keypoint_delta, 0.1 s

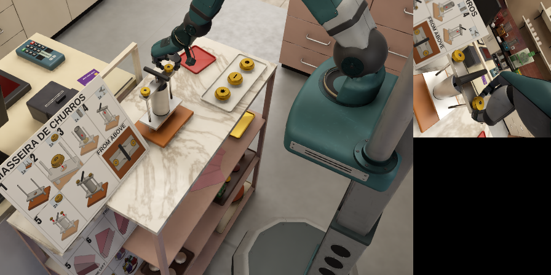R -121 923 1008, 8 97 22, -98 4 21, 17, tips 12 24 124, 16 67 125, 6 45 63. Base. Camera 1135, 0 78 62, 100 0 0

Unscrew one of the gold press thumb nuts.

R501500500510500497488501502t503493500i500509500m500499506 B500500500
